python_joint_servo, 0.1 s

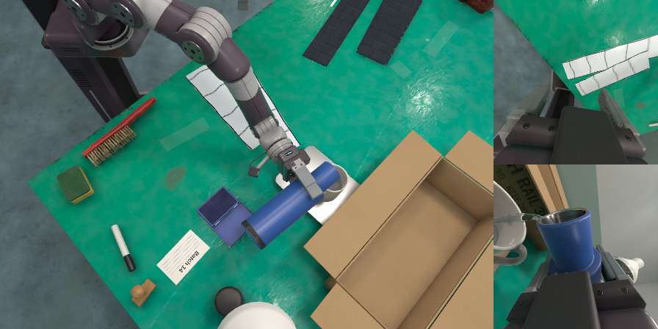R joints 29 73 13 68 34 -68 -99, 579 -608 171, 50 -87 -1, -8 -5 100, 77. L joints -34 30 -1 99 0 51 34, 412 -48 271, 0 0 -100, 0 -100 0, 94. Torso joints 715. Camera 421 -848 908, 0 40 -92, 100 0 0
right.servo_j([0.505, 1.266, 0.226, 1.194, 0.593, -1.180, -1.723])
right.gripper.move(0.077)
left.servo_j([-0.591, 0.526, -0.017, 1.735, -0.001, 0.897, 0.592])
left.gripper.move(0.094)
torso.move(0.715)

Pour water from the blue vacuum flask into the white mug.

right.servo_j([0.505, 1.263, 0.227, 1.198, 0.593, -1.184, -1.737])
right.gripper.move(0.067)
left.servo_j([-0.591, 0.524, -0.016, 1.738, 0.000, 0.895, 0.592])
